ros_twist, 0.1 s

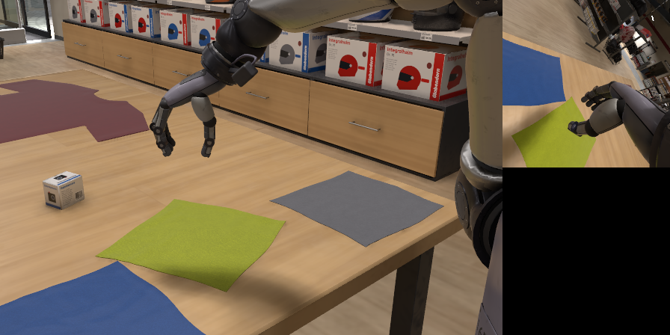R 474 -256 209, 0 1 -100, 100 -8 0, 42, tips 13 12 105, 18 66 106, 3 67 105, -10 67 102. Camera 338 458 473, 6 -92 -38, -100 -6 0

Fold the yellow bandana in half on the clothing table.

twist: {linear: {x: -0.115, y: -0.172, z: -0.094}, angular: {x: -0.08, y: -0.02, z: -0.23}}
gripper: {position: 0.038}
thumb: {thumb_x: 0.000, thumb_y: 0.075, thumb_z: -0.009}
index: {index_x: 0.000, index_y: -0.051, index_z: -0.010}
middle: {middle_x: 0.000, middle_y: -0.037, middle_z: -0.010}
ring: {ring_x: 0.000, ring_y: -0.037, ring_z: 0.000}
